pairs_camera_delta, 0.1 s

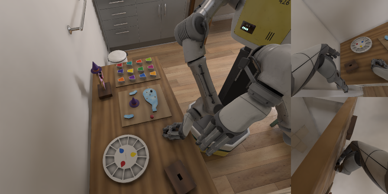R 99 175 728, -87 21 45, -13 77 -62, 3, tips 16 37 135, 17 65 136, 7 47 80, -11 44 72. L 209 105 429, 7 63 77, 85 -44 29, 104, tips 9 10 133, 25 -112 135, 6 -113 135, -11 -113 131. Camera 689, -7 -63 -77

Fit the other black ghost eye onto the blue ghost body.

R: position x=+0 y=+0 z=+0 grip=-3 thumb thumb_x=+1 thumb_y=+3 thumb_z=-1 index index_x=+1 index_y=-3 index_z=-1 middle middle_x=+0 middle_y=+0 middle_z=+1 ring ring_x=+0 ring_y=+0 ring_z=+0 | L: position x=+0 y=+0 z=+0 rotation rx=-0.1 ry=+0.0 rz=+0.0
